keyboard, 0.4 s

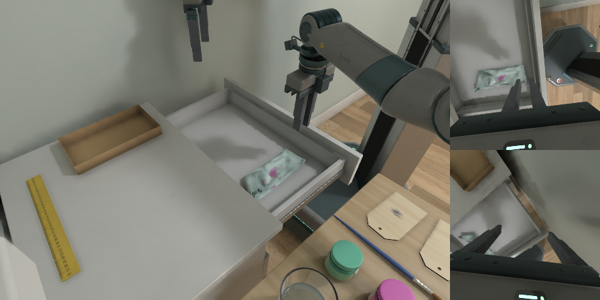R -87 358 832, 0 100 0, 11 0 99, 128. L 194 489 606, 0 100 1, 78 0 62, 22. Camera 1268, -3 69 72, 100 4 0

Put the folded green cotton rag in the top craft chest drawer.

L> a63 f34 s47 z13
